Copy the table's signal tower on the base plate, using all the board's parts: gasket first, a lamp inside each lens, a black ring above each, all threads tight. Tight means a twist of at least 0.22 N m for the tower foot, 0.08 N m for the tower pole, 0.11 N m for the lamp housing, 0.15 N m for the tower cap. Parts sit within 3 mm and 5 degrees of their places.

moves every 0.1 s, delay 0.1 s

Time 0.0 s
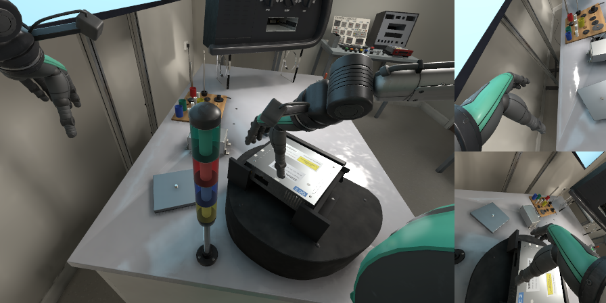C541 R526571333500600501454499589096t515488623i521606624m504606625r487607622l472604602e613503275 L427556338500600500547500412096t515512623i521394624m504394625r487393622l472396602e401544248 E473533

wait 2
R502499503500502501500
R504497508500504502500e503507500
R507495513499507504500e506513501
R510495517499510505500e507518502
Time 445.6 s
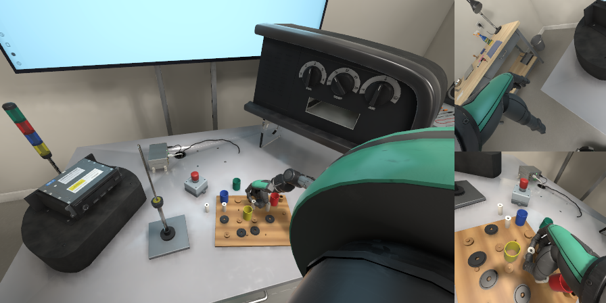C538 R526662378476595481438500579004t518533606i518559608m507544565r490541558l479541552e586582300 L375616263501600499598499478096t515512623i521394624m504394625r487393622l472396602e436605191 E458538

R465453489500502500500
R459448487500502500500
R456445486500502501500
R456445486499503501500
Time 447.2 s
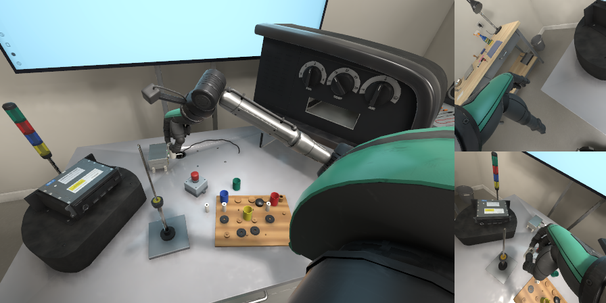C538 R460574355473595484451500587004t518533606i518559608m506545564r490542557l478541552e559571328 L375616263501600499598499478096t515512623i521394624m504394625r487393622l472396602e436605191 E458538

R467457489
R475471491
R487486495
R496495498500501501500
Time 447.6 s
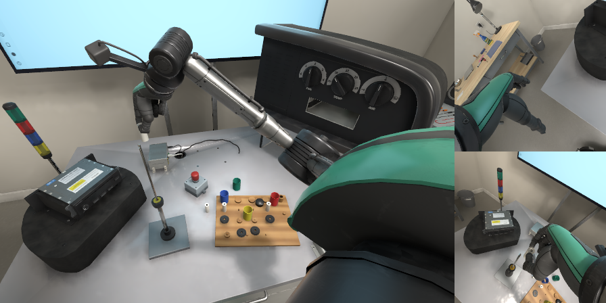C538 R449562352473595485452501588004t518533606i518559608m506545564r490542557l478541552e543567332 L375616263501600499598499478096t515512623i521394624m504394625r487393622l472396602e437605191 E458538

R500499500
hold
hold
hold
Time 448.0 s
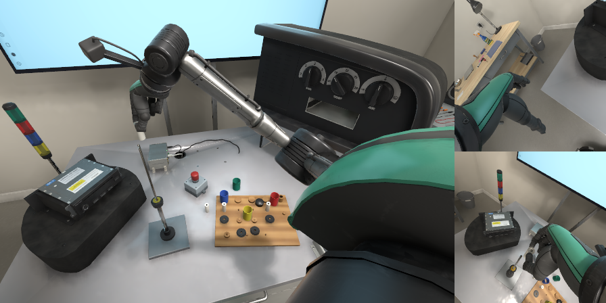C538 R449561352472595485453500588004t518533606i518559608m506545564r490542557l478541552e542567332 L375616263501600499598499478096t515512623i521394624m504394625r487393622l472396602e436605191 E458538

R495503496
R492505493
R493507495
R496507500
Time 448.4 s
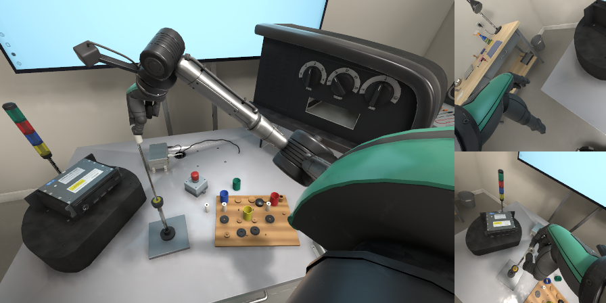C538 R447563350472595485453500588004t518533606i518559608m506545564r490542557l478541552e541568332 L375616263501600499598499478096t515512623i521394624m504394625r487393622l472396602e437605191 E458538

R499509501
R500511501
R501519500
R500530500
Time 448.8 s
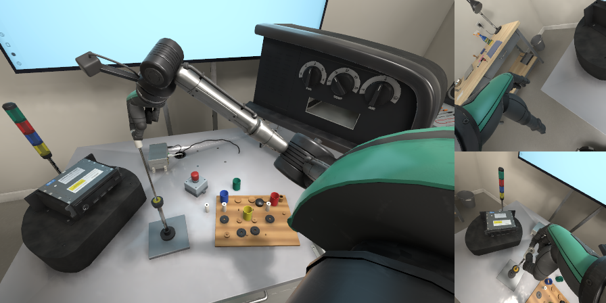C538 R446568350472595485453500588004t518533606i518559608m506545564r490542557l478541552e543570331 L375616263501600499598499478096t515512623i521394624m504394625r487393622l472396602e436605191 E458538

R500543500
R501553500
R501560500
R501563500e518516486
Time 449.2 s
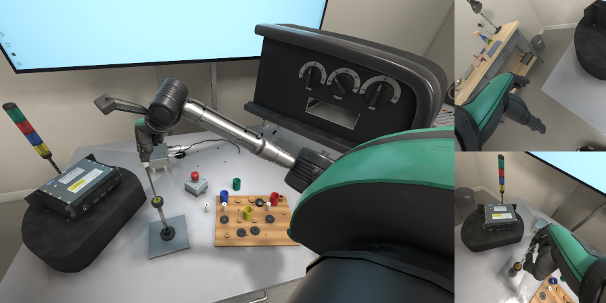C538 R446588350473595485452500588004t518533606i518559608m506545564r490542557l478541552e550577326 L375616263501600499598499478096t515512623i521394624m504394625r487393622l472396602e436605191 E458538

R501563500e516514486
R501559499e512513487
R500548499
R500536499
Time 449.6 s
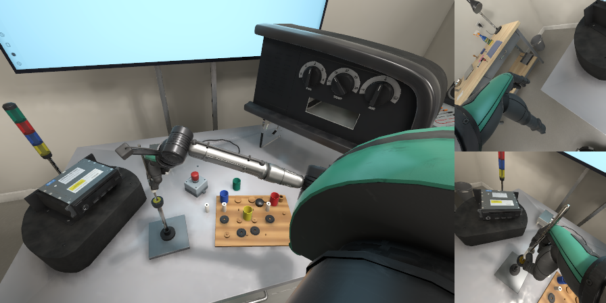C538 R446612350473595485452500588004t518533606i518559608m506545564r490542557l478541552e555583320 L375616263501600499598499478096t515512623i521394624m504394625r487393622l472396602e436605191 E458538

R500522500
R501514500
R500506500
hold
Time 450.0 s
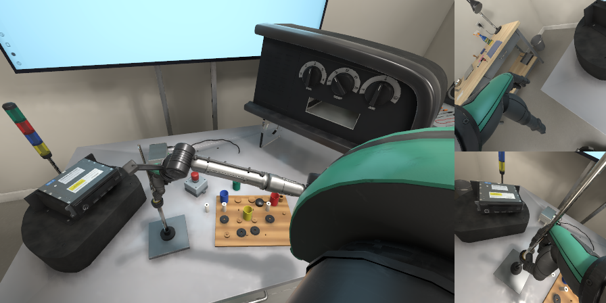C538 R446619350472595485452500588004t518533606i518559608m506545564r490542557l478541552e555585319 L375616263501600499598499478096t515512623i521394624m504394625r487393622l472396602e436605191 E458538

hold
Rt500501499i500497499
Rt500500501i500499500
Rt500499500i500501500
Rt500498500i500502500
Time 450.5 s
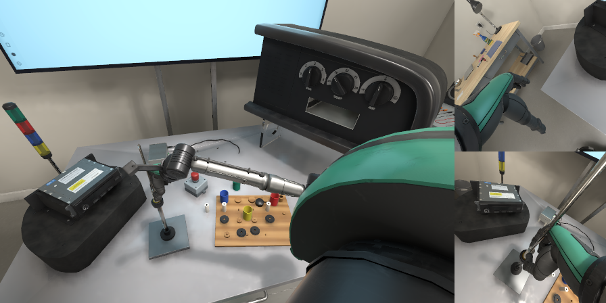C538 R446619351472595485452500588005t518532607i518560608m506545564r490542557l478541552e555585319 L375616263501600499598499478096t515512623i521394624m504394625r487393622l472396602e436605191 E458538

Rt500497500i500503500
Rt500497500i500503500
Rt499492500i499509499m500499504r500500502l500500502
Rt499492500i499510499m500499507r500500504l500500503
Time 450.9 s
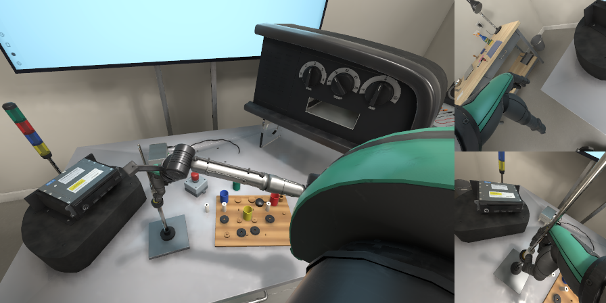C538 R446619350472595485453500588010t518529606i518564608m506545564r490542557l478541552e555585319 L375616263501600499598499478096t515512623i521394624m504394625r487393622l472396602e436605191 E458538

Rm500499507r500500504l501498505
Ri499503500m500500505r500498505l500499503
R500499500m500500503
Rm500500502r500499503l500500502
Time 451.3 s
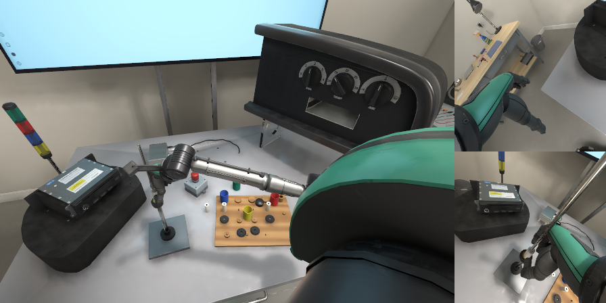C538 R446619351472595485453500588022t517521607i517572607m506543572r490541563l478540557e555585319 L375616263501600499598499478096t515512623i521394624m504394625r487393622l472396602e436605191 E458538

hold
Rr500500502
Rm500500501l501499501
hold
R505498503t499495500i499505500
R515495508
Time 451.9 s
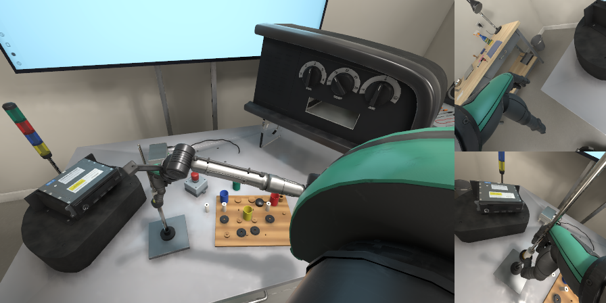C538 R446619351472595485453500588022t517521606i517573608m506543574r490540566l479539559e555585319 L375616263501600499598499478096t515512623i521394624m504394625r487393622l472396602e436605191 E458538

R526498511
R533505512500498500500i500501500
R542517512500497500500
R550526514500495500500
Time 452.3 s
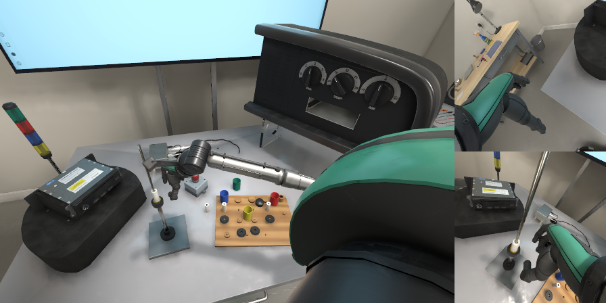C538 R460621356473595485451500587029t516517607i516577608m506543574r490540566l479539560e568579318 L375616263501600499598499478096t515512623i521394624m504394625r487393622l472396602e436605191 E458538

R557532515500494500500
R559534516500494500500
R559534515500493500500
R559534515499493500500
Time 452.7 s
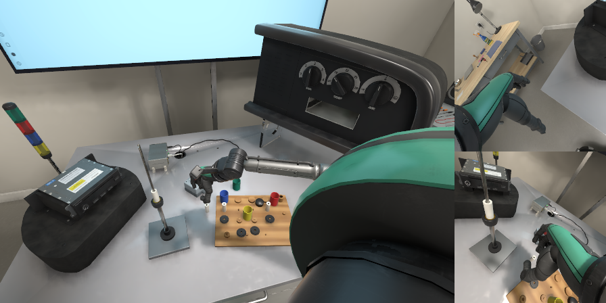C538 R483634362474595483443500582029t516517607i516577608m506543574r490540566l479539560e584567316 L375616263501600499598499478096t515512623i521394624m504394625r487393622l472396602e436605191 E458538

R557532515499493500500
R554529515500494500500
R552526515500495500500e508487498
R552526515500495500500e509503489
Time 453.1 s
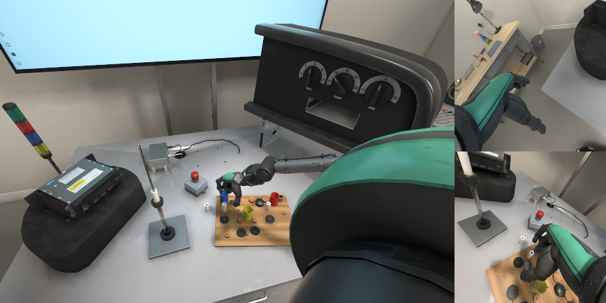C538 R505647368476595480436500577029t516517607i516577608m506543574r490540566l479539560e590556317 L375616263501600499598499478096t515512623i521394624m504394625r487393622l472396602e437605191 E458538

R552526514500495500500e508518483
R543524510500496500500
R531519507500497500500
R516511504
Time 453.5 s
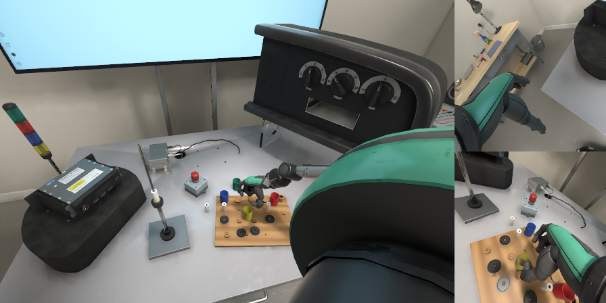C538 R521655372477595478432500573029t516517607i516577608m506543574r490540566l479539560e592562312 L375616263501600499598499478096t515512623i521394624m504394625r487393622l472396602e436605191 E458538

hold
hold
hold
hold
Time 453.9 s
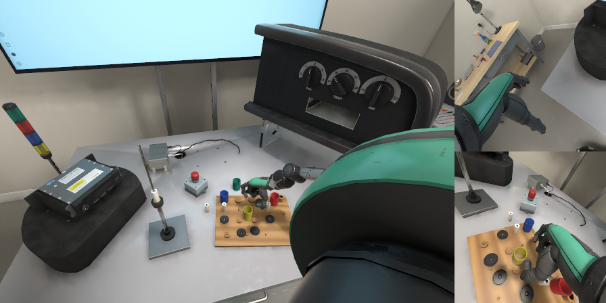C538 R524657373477595478431500573029t516517607i516577608m506543574r490540566l479539560e592566310 L375616263501600499598499478096t515512623i521394624m504394625r487393622l472396602e437605191 E458538

R495507496
R491515492
R491521491
R493521494
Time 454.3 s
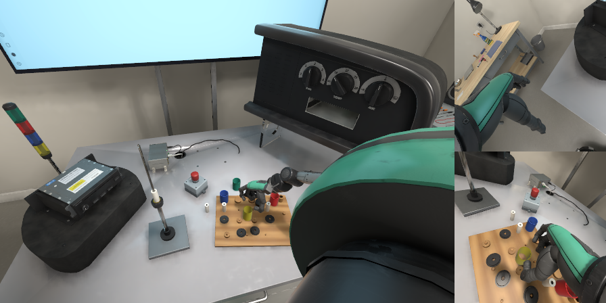C538 R522662371477595478431500573029t516517607i516577608m506543574r490540566l479539560e590570309 L375616263501600499598499478096t515512623i521394624m504394625r487393622l472396602e436605191 E458538

R496518497
R499513499
hold
R500502499
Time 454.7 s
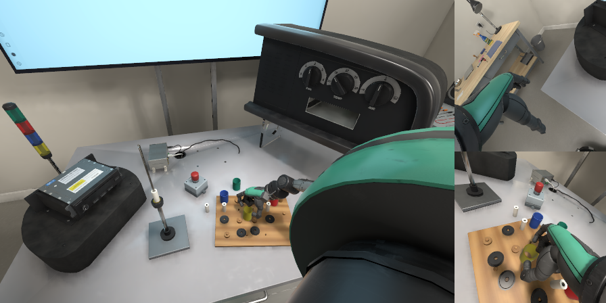C538 R521668370477595478431500573029t516517607i516577608m506543574r490540566l479539560e587575307 L375616263501600499598499478096t515512623i521394624m504394625r487393622l472396602e436605191 E458538

R500500500
Rt501505500i501494500
Rt501511500i501489500
Rt500502500i500498500m500500499r500500499
Rt500503499i500498499m500500497r500500497l500500498
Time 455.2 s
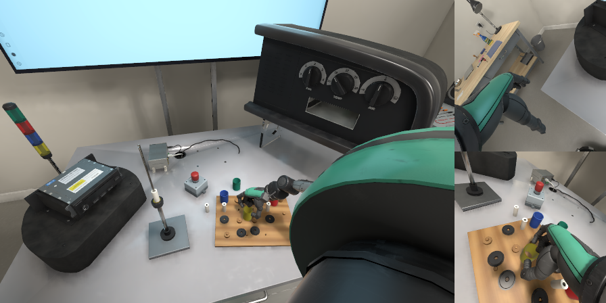C538 R521668370477595478431500573021t517521607i517571608m506543574r490540566l479539560e587575307 L375616263501600499598499478096t515512623i521394624m504394625r487393622l472396602e437605191 E458538

Rl501500497
Rm500500497r500500497
Rt501503499i501497499m500500497r500500497l501501497
Ri501496499m500500497r500500497
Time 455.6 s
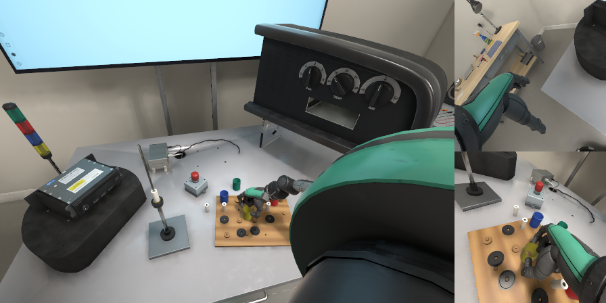C538 R521668370477595478431500573019t516523606i517571607m506543571r490540563l479539557e587575307 L375616263501600499598499478096t515512623i521394624m504394625r487393622l472396602e436605191 E458538

Rm500500497r500500497l500500498
Rt500503499m500500497r500501497l500500498
Rt500504499m500500497
R500495500m500501498l500501499
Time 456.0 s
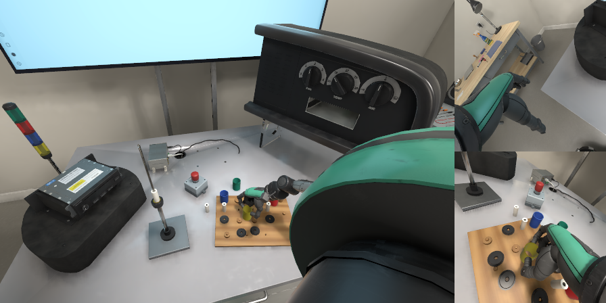C538 R521668370477595478431500573018t517524606i517570607m507543567r490541559l479540554e587575307 L375616263501600499598499478096t515512623i521394624m504394625r487393622l472396602e436605191 E458538

R500486500m500501498r500501499l500501499
R494474499
R484465496500501500500
R473457493500502500500
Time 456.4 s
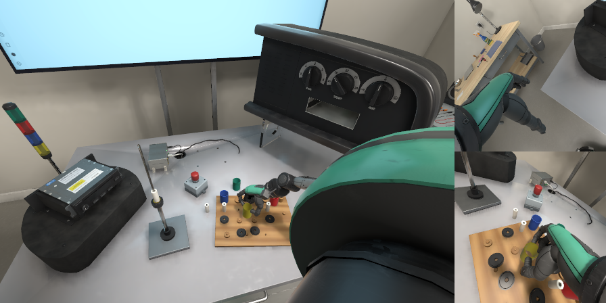C538 R519661370477595479432500573019t517524606i517570607m507544564r490542558l478541552e591566310 L375616263501600499598499478096t515512623i521394624m504394625r487393622l472396602e436605191 E458538

R466450492500503500500
R462445491500504500500
R461444491499504501500
R462443491499504501500
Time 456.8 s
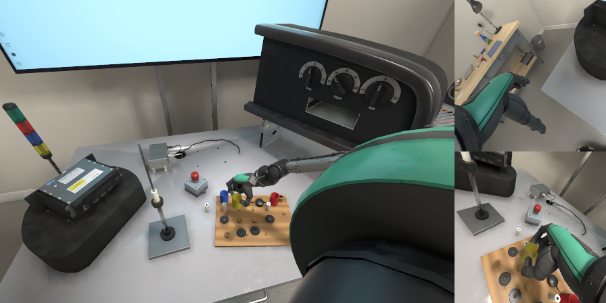C538 R506641366477595480435500576019t517524606i517570607m507544564r490542558l478541552e591548318 L375616263501600499598499478096t515512623i521394624m504394625r487393622l472396602e437605191 E458538

R463443491499505500500
R463443491500505500500
R463443492500505500500
R463443491499505500500
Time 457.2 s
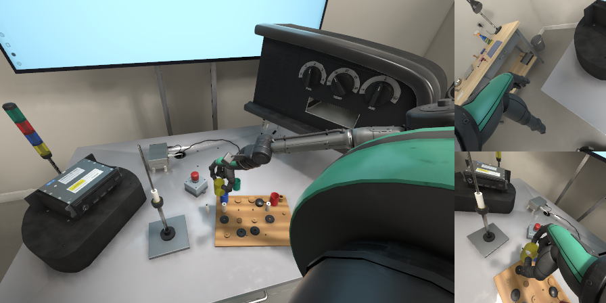C538 R491618363476595482440500580019t517524606i517570607m507544564r490542558l478541552e590544320 L375616263501600499598499478096t515512623i521394624m504394625r487393622l472396602e436605191 E458538

R463443492499504501500
R463443492500504501500
R464443491500504500500
R463443491500504500500
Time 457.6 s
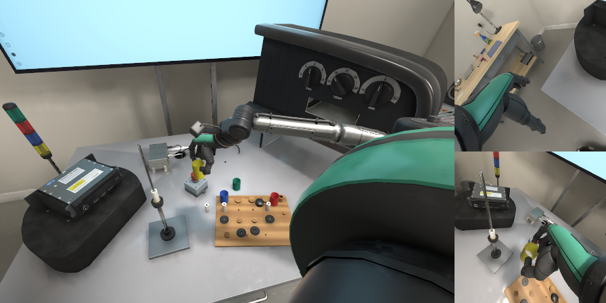C538 R476595359474595483445500584019t517524606i517570607m507544564r490542558l478541552e582558323 L375616263501600499598499478096t515512623i521394624m504394625r487393622l472396602e436605191 E458538

R463444491500504500500
R463444491500504499500
R463445491500503499500
R466453491500503500500
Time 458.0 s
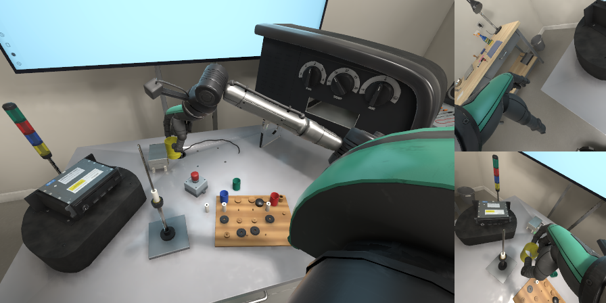C538 R461572356473595485451500587019t517524606i517570607m507544564r490542558l478541552e560564331 L375616263500600499598499478096t515512623i521394624m504394625r487393622l472396602e436605191 E458538

R473466493
R483481495
R492492498
hold
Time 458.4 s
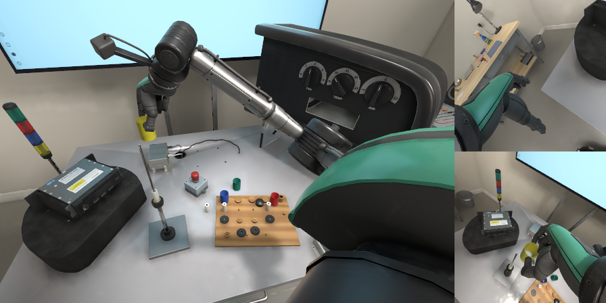C538 R451560353473595485452500588019t517524606i517570607m507544564r490542558l478541552e547562334 L375616263501600499598499478096t515512623i521394624m504394625r487393622l472396602e437605191 E458538

hold
hold
hold
R492503494
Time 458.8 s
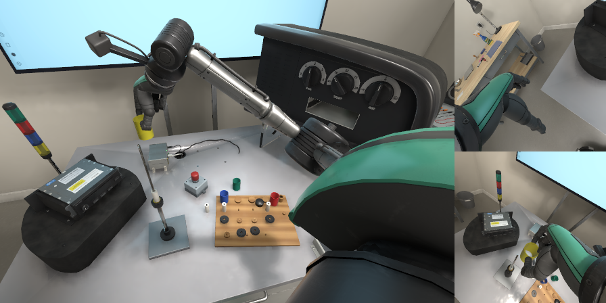C538 R451560353473595485452500588019t517524606i517570607m507544564r490542558l478541552e547562334 L375616263501600499598499478096t515512623i521394624m504394625r487393622l472396602e436605191 E458538

R485508490
R486519490
R493530495e506509496
R499543498
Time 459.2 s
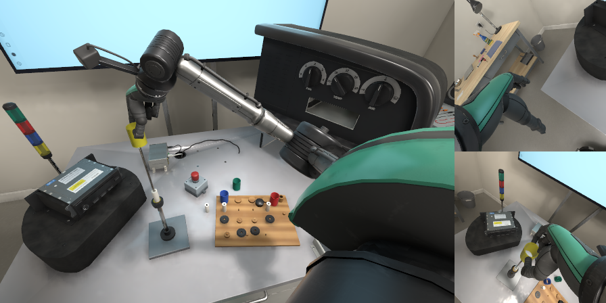C538 R447567350473595485452500588019t517524606i517570607m507544564r490542558l478541552e546565333 L375616263501600499598499478096t515512623i521394624m504394625r487393622l472396602e437605191 E458538

R501551500
R501559500
R501564499
R500566499
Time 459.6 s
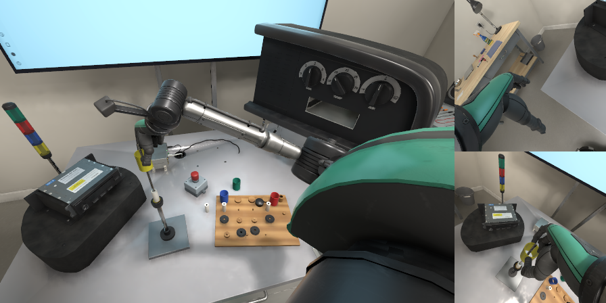C538 R446590350473595485452500588019t517524606i517570607m507544564r490542558l478541552e553572328 L375616263501600499598499478096t515512623i521394624m504394625r487393622l472396602e436605191 E458538

R500564499
R500553499e508512490
R500540499
R500525500
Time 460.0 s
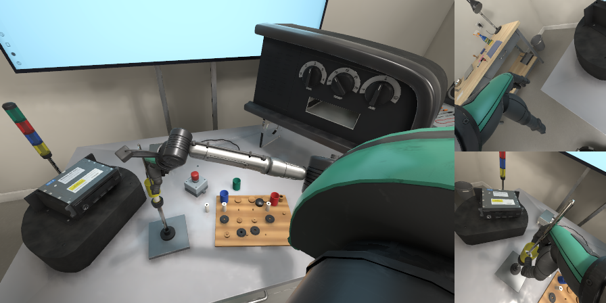C538 R446612350473595485452500588019t517524606i517570607m507544564r490542558l478541552e556578324 L375616263501600499598499478096t515512623i521394624m504394625r487393622l472396602e436605191 E458538

R500516500
R500506500
hold
hold
